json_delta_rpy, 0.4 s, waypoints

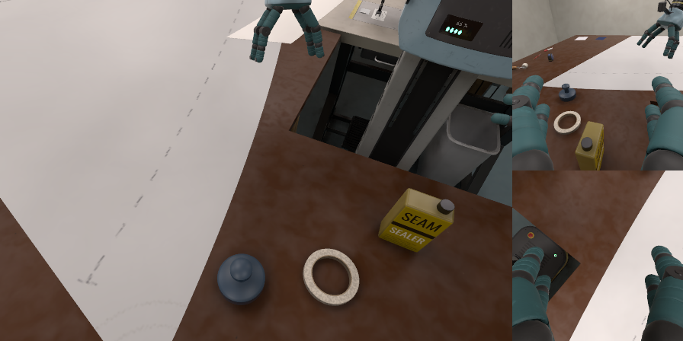R 314 -349 1011, 37 24 -90, 65 -76 6, 112, tips 19 -66 131, 19 66 131, -19 66 131, -19 -66 131. L 435 51 1061, 27 -95 -13, -96 -26 -5, 112, tips 19 66 131, 19 -66 131, -19 -66 131, -19 66 131. Camera 862 -184 1363, -56 -22 -80, -41 91 4

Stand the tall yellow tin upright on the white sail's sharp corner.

{"right": {"position": {"x": 45.6, "y": 79.9, "z": -36.5}, "rotation": {"roll": 8.0, "pitch": -2.4, "yaw": 24.4}, "index": {"index_x": 0.0, "index_y": -0.1, "index_z": 0.0}}, "left": {"position": {"x": 0.2, "y": 0.3, "z": -0.3}, "rotation": {"roll": -0.1, "pitch": -0.1, "yaw": 0.0}}}
